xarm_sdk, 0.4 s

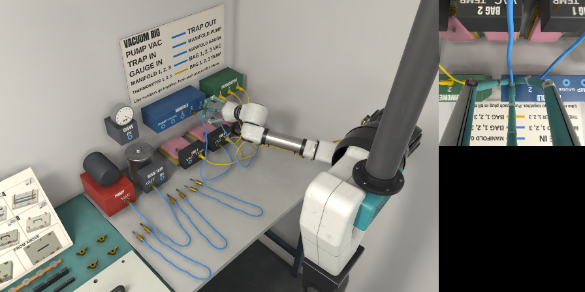R 780 -386 195, 93 -6 -37, 24 85 46, 9, tips 0 -12 197, 9 5 198, -8 5 197. Base. Camera -149 555 1101, 51 -57 -64, -74 -67 0
arm.set_servo_cartesian([779.7, -386.1, 194.6, 129.0, 53.7, 119.4])
arm.set_gripper_position(43)
arm.move_thumb(0.0, -11.9, 197.3)
arm.move_index(9.4, 5.1, 198.0)
arm.move_middle(-8.3, 5.4, 196.8)
base.move(0.0, 0.0, 0.0)

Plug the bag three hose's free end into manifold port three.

arm.set_servo_cartesian([793.9, -388.4, 192.9, 129.3, 53.5, 119.5])
arm.set_gripper_position(163)
arm.move_thumb(0.0, 13.9, 186.9)
arm.move_index(-24.0, -16.4, 179.0)
arm.move_middle(22.3, -14.5, 180.1)
base.move(0.1, 0.0, 0.0)
